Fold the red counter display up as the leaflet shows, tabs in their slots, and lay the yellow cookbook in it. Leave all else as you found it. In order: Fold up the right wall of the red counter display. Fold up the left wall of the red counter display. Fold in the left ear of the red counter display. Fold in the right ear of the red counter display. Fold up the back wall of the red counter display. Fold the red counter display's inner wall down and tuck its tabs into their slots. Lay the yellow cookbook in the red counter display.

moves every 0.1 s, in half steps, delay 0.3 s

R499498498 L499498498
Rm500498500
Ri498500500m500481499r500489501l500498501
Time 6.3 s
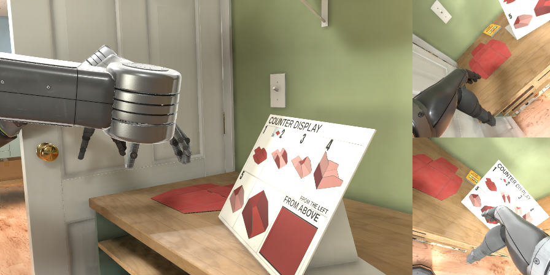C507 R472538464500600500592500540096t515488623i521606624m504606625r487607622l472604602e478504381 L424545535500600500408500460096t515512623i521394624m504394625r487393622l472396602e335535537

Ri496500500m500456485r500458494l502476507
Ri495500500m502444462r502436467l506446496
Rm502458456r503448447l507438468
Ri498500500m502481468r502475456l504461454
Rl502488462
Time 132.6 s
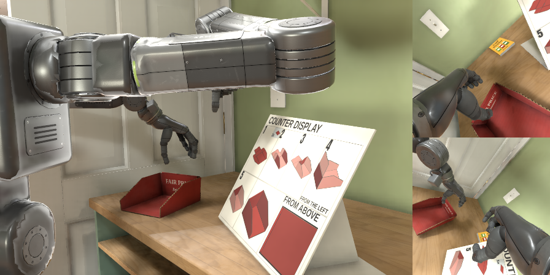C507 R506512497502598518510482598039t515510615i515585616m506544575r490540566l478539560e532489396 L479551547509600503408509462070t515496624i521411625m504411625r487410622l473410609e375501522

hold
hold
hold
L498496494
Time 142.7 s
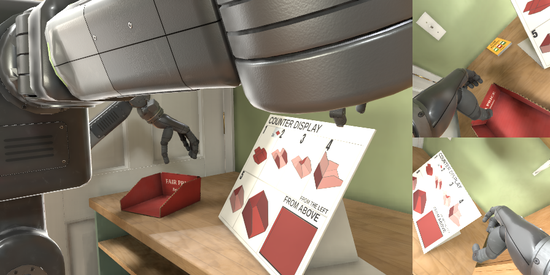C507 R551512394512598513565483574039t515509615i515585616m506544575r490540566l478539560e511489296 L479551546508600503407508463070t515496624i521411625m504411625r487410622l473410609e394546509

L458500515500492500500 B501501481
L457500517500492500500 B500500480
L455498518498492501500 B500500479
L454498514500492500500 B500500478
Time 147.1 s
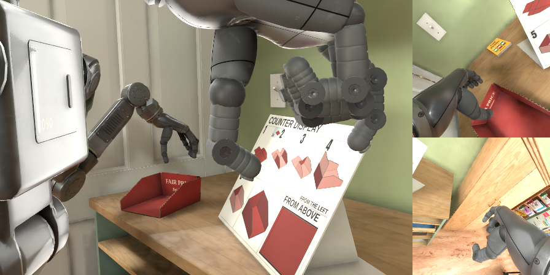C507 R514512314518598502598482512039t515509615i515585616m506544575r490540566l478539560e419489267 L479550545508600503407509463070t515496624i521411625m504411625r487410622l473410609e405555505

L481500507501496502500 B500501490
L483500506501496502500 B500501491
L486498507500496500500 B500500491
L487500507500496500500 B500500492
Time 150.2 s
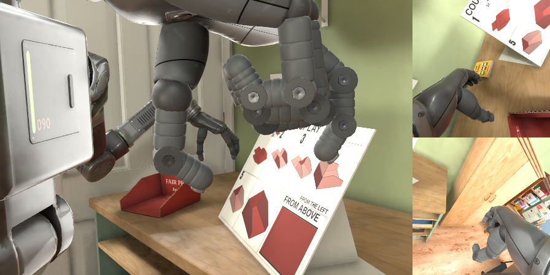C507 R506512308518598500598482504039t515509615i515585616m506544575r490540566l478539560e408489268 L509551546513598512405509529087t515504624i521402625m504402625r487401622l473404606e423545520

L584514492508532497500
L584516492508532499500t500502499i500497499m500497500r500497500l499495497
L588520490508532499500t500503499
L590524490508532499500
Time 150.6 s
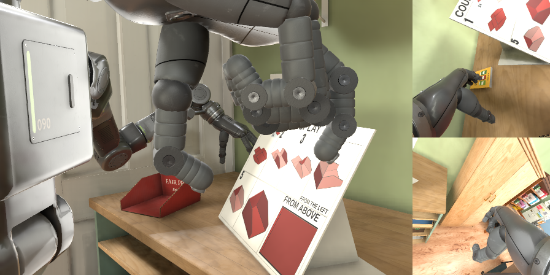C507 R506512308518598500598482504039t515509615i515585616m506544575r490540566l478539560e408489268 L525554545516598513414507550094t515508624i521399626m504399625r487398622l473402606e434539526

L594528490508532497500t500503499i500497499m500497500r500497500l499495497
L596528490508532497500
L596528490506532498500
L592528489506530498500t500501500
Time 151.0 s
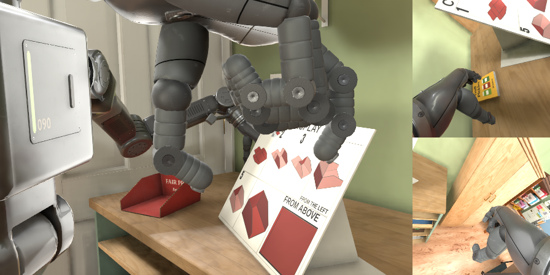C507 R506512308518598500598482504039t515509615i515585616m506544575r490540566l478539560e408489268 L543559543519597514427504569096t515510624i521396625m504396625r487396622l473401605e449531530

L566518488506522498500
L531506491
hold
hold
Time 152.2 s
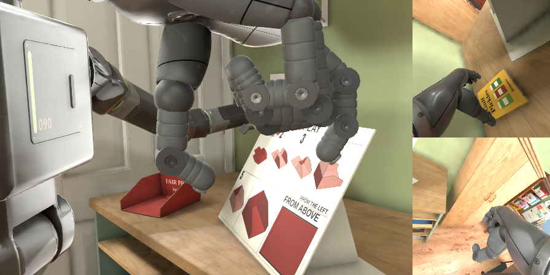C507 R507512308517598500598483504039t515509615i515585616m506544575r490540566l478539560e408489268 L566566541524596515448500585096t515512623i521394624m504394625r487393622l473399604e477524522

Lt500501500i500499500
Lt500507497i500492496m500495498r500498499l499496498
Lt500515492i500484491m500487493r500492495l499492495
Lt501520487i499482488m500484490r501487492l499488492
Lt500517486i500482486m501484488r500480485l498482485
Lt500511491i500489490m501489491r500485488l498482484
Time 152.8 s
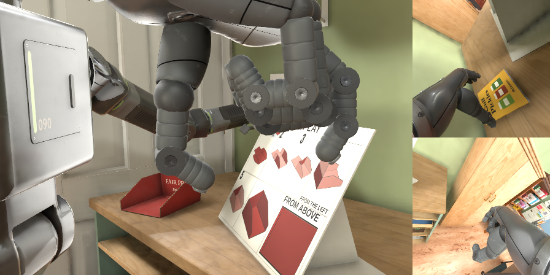C507 R507512308517598500598483504039t515509615i515585616m506544575r490540566l478539560e408489268 L566566541524596515448500585096t515516621i521390623m504391624r487392621l472398603e478524522

Lt499505495i500494493m500491492
Li500498497m500495496r500496496l499494493
Lt500500499
L499520498t500495504i500506504m500505504r500504504l501504504
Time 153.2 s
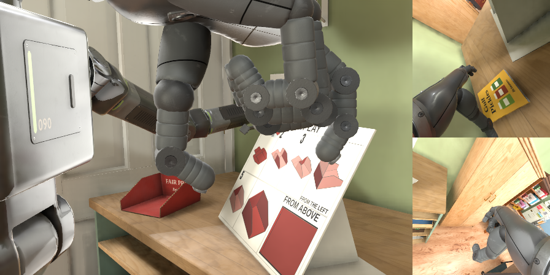C507 R507512308517598500598483504039t515509615i515585616m506544575r490540566l478539560e408489268 L566566541524596515448500585096t515536608i521371609m504373611r487372607l470379588e478524522

L499556498500502500500i500505504r500504504l501505505
L499578498t500496504i500504504m500505504r500504504l501504504
L499568498t500497503i500503503m500504504r500505504l501501502
L500546500500500500500i500504504m500504504r500505504
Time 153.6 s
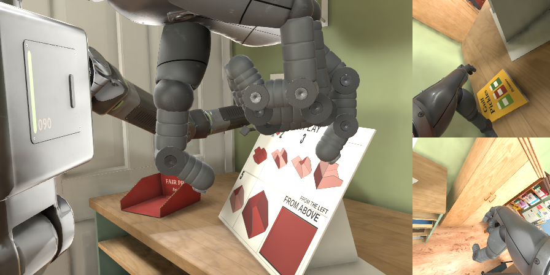C507 R506512308517598500598483504039t515509615i515585616m506544575r490540566l478539560e408489268 L566569541524596515448500585096t515534608i521373609m504372610r487372607l470378587e478525522

L499524498t500497502i500505504m500505504r500505504l501501502
L500510500t500497502i500505504m500504503r500503503l501503503
Lt500497502l501504504
Lt500497502
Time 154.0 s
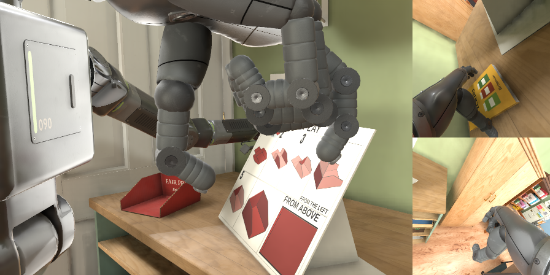C507 R507512308517598500598483504039t515509615i515585616m506544575r490540566l478539560e408489268 L566582541524596514449500586096t515530612i521378614m504378615r487378612l471380590e480528518

L499498498r500501500
Lt500494503i500506503m500504502r500505502l500503503
Lt500499500i500503502m500502502r500504502l500502502
Lt500497502i500503502m500503502r500503502l500503502
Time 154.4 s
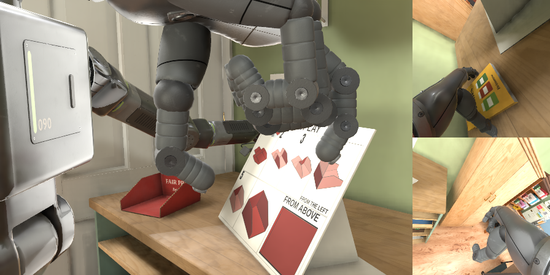C507 R507512308517598500598483504039t515509615i515585616m506544575r490540566l478539560e408489268 L566582541524596514449500586096t515526615i521382617m504381618r487380614l472384594e480528518

Lt500491504i500504501m500502500
Lt501479507i500511504m500506501
Lt500501500i500499500m500501501
Lt500501500i500499500m500500501
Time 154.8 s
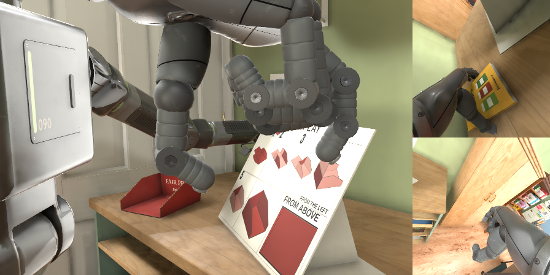C507 R507512308517598500598483504039t515509615i515585616m506544575r490540566l478539560e408489268 L566582541524596514449500586096t515523617i521385619m504384620r488384616l472388596e480528518

Lt500497501i500502500m500501500r500505503l500504503
Lt500480505i500511504m500507502r500506504l500505504
Lt501467504i500517505m500511503r500506504l500505504
Lt501470503i500516504
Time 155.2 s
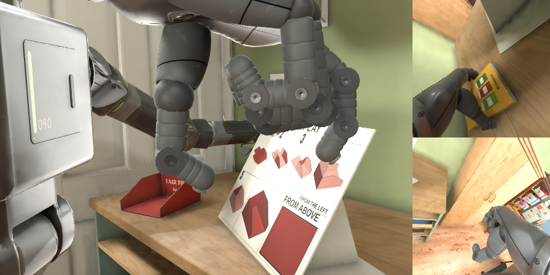C507 R507512308517598500598483504039t515509615i515585616m506544575r490540566l478539560e408489268 L566582541524596514449500586096t515517620i521388620m504386621r488385617l472388596e480528518

Lt501471503i499518505m500508502r500503501l500503502
Li499519505r500507502
hold
L502502499t501471502
Lt501470502
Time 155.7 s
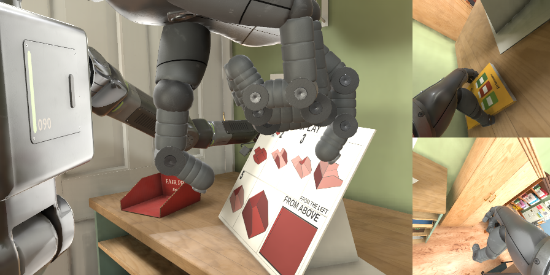C507 R506512308517598500598483504039t515509615i515585616m506544575r490540566l478539560e408489268 L566582541524596514449500586096t515509622i521391621m504391622r488391621l472394601e480528518

hold
L500500500
L500496500
L500488500
L500474500
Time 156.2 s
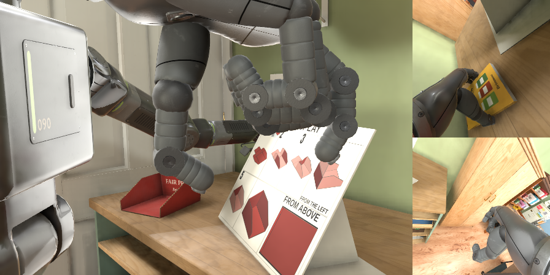C507 R506512308518598500598482504039t515509615i515585616m506544575r490540566l478539560e408489268 L566582541524596514449500586096t515510622i521392622m504392623r487392621l472395602e480528518

L500456500
L500436500
L499428498
L499446498t498471501i500521505
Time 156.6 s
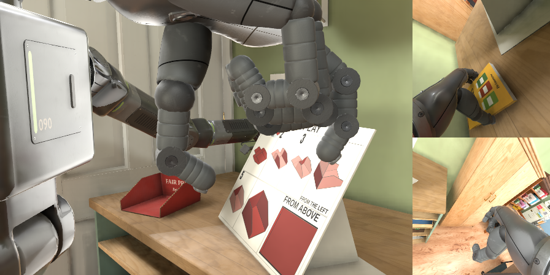C507 R507512308517598500598483504039t515509615i515585616m506544575r490540566l478539560e408489268 L566580541523596514449500586096t516509623i521391622m504391623r487392621l472395602e479528519

hold
hold
Lt497472501m500510501r501505501
hold
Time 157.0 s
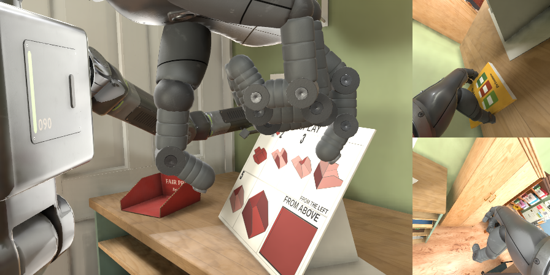C507 R507512308517598500598483504039t515509615i515585616m506544575r490540566l478539560e408489268 L566568541524596514449500586096t517508624i520389621m504390623r487392621l472395602e478525521

L487486511500498500500
L461468533500496500500t497473501i500523505r501502501
L439456549502494499500r501500500
L429456550502492499500
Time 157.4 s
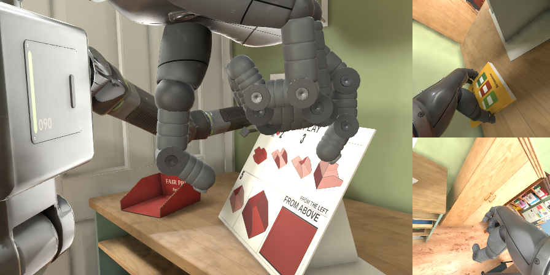C507 R507512308517598500598483504039t515509615i515585616m506544575r490540566l478539560e408489268 L566568541524596514449500586096t516508624i521389621m505390623r487393621l472395602e478525521

L427464540500492500500r501504501
L428472530500492500500e420488537
L427480521502490499500e415496530
L426482513502490499500t499473501m499511501r500502501
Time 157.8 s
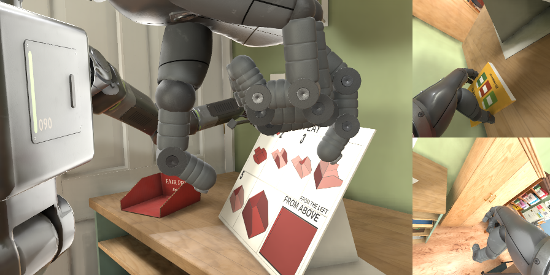C507 R507512308517598500598483504039t515509615i515585616m506544575r490540566l478539560e408489268 L556561549523596516445499584096t514508624i521389621m505389622r488393621l472395602e468524528

L422486508502490499500
L419488505503488501500
L418492501503486501500t500474501r501505501
L417496499502488499500
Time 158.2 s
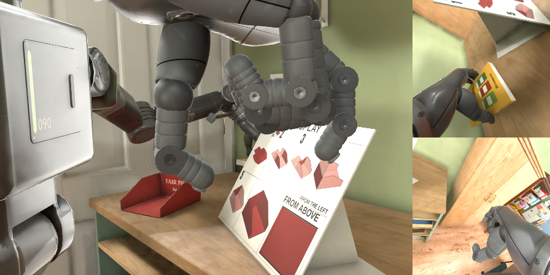C507 R506512308517598500598483504039t515509615i515585616m506544575r490540566l478539560e408489268 L541557554523596518440499580096t514508624i522389621m505389622r488393621l472395602e451523534

L414498496502488499500m498511501r501503501
L411498495503486501500i499524505r500499500
L411498493503486501500
L411500489501488502500r501501500
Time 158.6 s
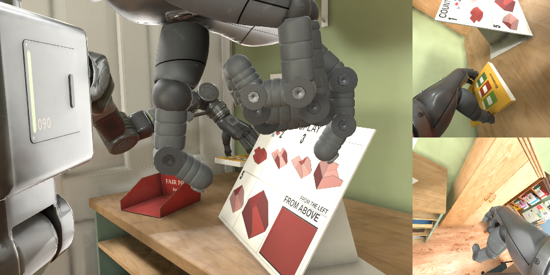C507 R506512308518598500598483504039t515509615i515585616m506544575r490540566l478539560e408489268 L524555555523595522433499574096t515508624i521389621m505389622r488394622l472395602e435531531

L414502484501488502500
L416502477501488502500
L419500469502490499500r501499500
L417500463500492500500
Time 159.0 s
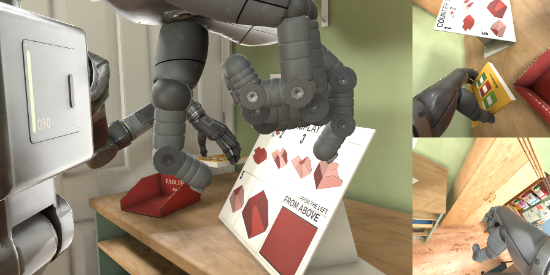C507 R506512308518598500598482504039t515509615i515585616m506544575r490540566l478539560e408489268 L505555555521594525427498568096t515508624i521389621m504390622r488394622l472395602e421539525

L415502458500492500500
L415504456501492502500r500501501
L416504455501492502500
L421504456500494500500r500503501
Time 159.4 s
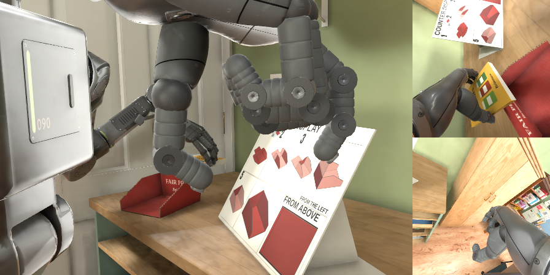C507 R506512308518598500598482504039t515509615i515585616m506544575r490540566l478539560e408489268 L488555549519594528422498562096t515508624i521389621m504390622r488394622l472395602e408545515

L434504462500496500500
L451504468500496500500
L469508479
L485514486
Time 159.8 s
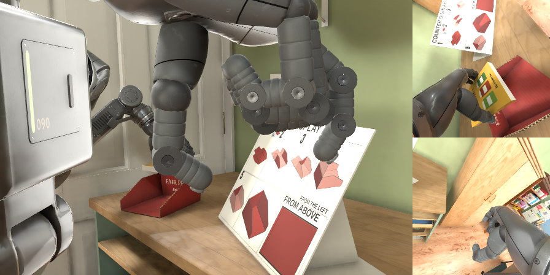C507 R506512308518598500598482504039t515509615i515585616m506544575r490540566l478539560e408489268 L470555540518594530419497558096t515508624i521389621m504390622r488394622l472395602e395549502

L495514493
hold
Lt499475501i499525505
hold
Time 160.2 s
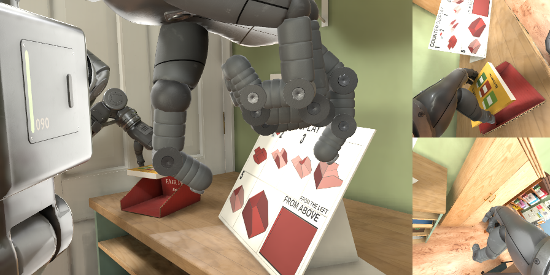C507 R506512307518598500598482504039t515509615i515585616m506544575r490540566l478539560e408489268 L462557535518594531418497557096t515508624i521390621m504390622r488395622l472395602e389550493

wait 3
L503500501
hold
hold
L503498501
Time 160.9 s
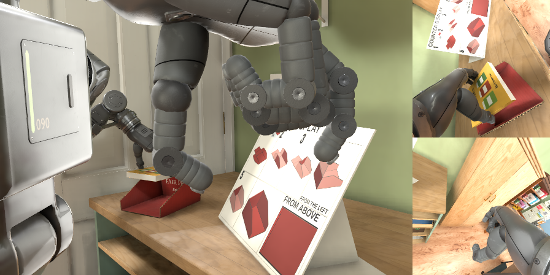C507 R506512308518598500598482504039t515509615i515585616m506544575r490540566l478539560e408489268 L462558535517594530418497557096t515508624i521390621m504390622r488395622l472395602e389551492

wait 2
L504516499i500526506m500511502r501501500
L504534501
L502554499
L502564499r501500500
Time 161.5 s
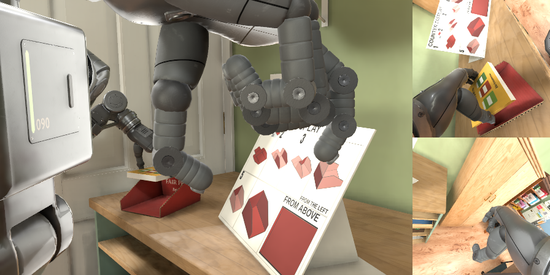C507 R506512308518598500598482504039t515509615i515585616m506544575r490540566l478539560e408489268 L462559535517594530418497557096t515508624i521390621m504390622r488395622l472395602e389551492

L502570499
L502564499
L500548500
L502532499
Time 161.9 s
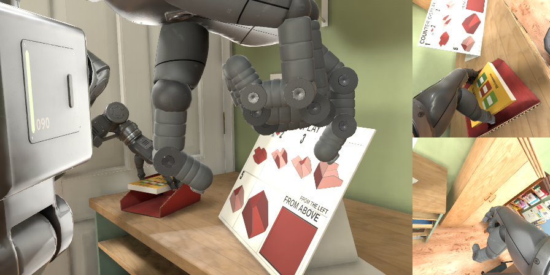C507 R506512308518598500598482504039t515509615i515585616m506544575r490540566l478539560e408489268 L462569535517594530418497557096t515508624i521390621m505390623r488395622l472395602e389553487

L503516501
L502506499
hold
hold
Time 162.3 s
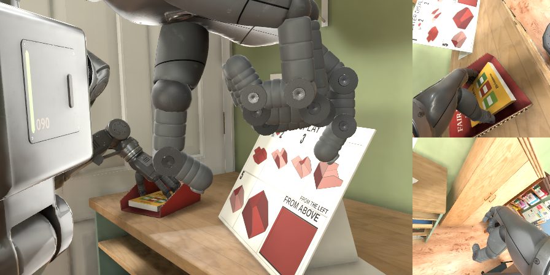C507 R506512307518598500598482504039t515509615i515585616m506544575r490540566l478539560e408489268 L462580535517594530418497557096t515508624i521389621m505390623r488394622l472395602e390556482

L504500499t499482502i499520505m499508501r500501500
Lt500494501i500507502m500503500r500501500
L506498498t500501500i500499500m500499500r500499500l500499500
L506496498t500501500i500498499m500498499r500498500l500498499
L504492499t500501500i500498499m500498499r500497499l500498498
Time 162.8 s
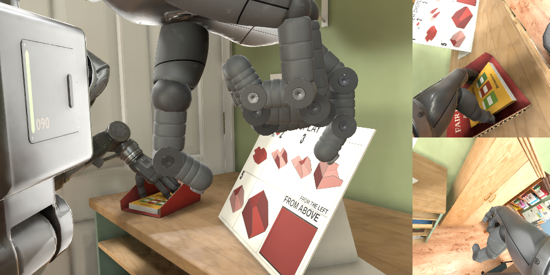C507 R506512307518598500598482504039t515509615i515585616m506544575r490540566l478539560e408489268 L462580535518594530418497557096t515508623i521389621m505390623r488394622l472395602e390556481

L503488501i500499499m500497498r500497499l500499499
L503472501t500501500i500499499r500498499l500501500
L502454499i500501500l500502501e500494519
L502430499i500502501m500498499e499488532
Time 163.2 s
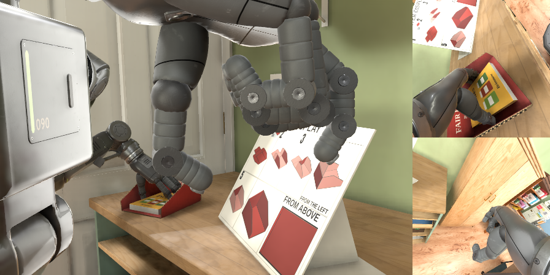C507 R506512307518598500598482504039t515509615i515585616m506544575r490540566l478539560e408489268 L463580535518594530418497557096t515511623i521387620m505389622r488393621l472394601e390556482

L503412501i500503502l500500501e499480545
L501400502t500504498i500503502m500501501l500499500e496470556
L501398504i500503502m500503502l500499499e500466559
L498406507m499504503l500499499e501466559
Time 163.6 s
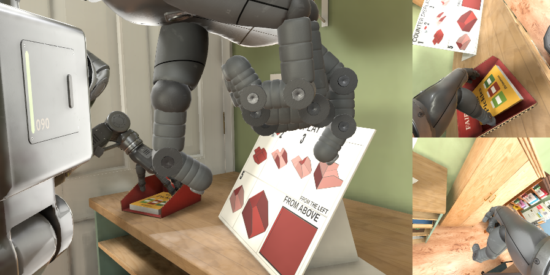C507 R506512307518598500598482504039t515509615i515585616m506544575r490540566l478539560e408489268 L463571535518594530418497557096t515512623i521388620m505386621r488391621l472395601e390554485

L498412511m499504503
L493422517e495456553
L492432520e480442545
L496458514e478454527
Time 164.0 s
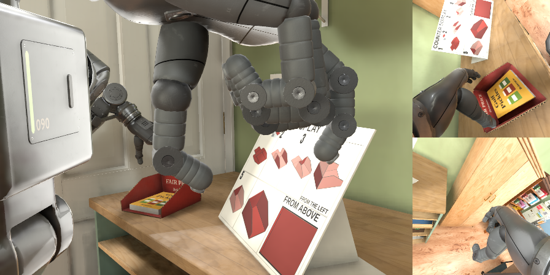C507 R506512307518598500598482504039t515509615i515585616m506544575r490540566l478539560e408489268 L462551535518594530418497557096t515515621i521391622m504388622r488391621l472394601e390548497

hold
L503498501t500499500
hold
hold
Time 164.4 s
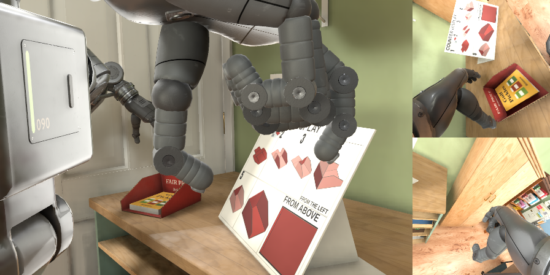C507 R506512308518598500598482504039t515509615i515585616m506544575r490540566l478539560e408489268 L461538539517594530418497557096t515516621i521391623m504391624r488391621l472393600e387538506

hold
hold
hold
hold
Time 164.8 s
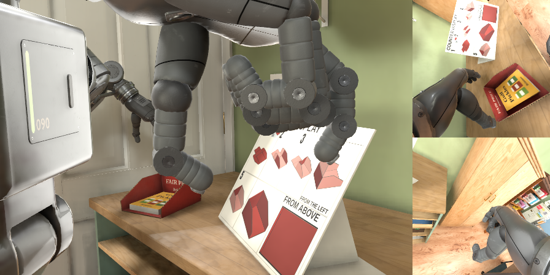C507 R506512308518598500598482504039t515509615i515585616m506544575r490540566l478539560e408489268 L461537539517594530418497557096t515514621i521391623m504391624r488391621l472393600e387538507

hold
hold
hold
hold
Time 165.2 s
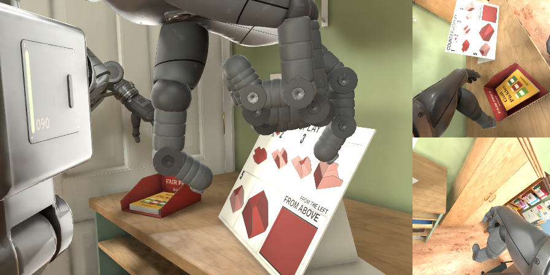C507 R506512308518598500598482504039t515509615i515585616m506544575r490540566l478539560e408489268 L461538539517594530418497557096t515514621i521391623m504391624r488391621l472393600e387538506

done
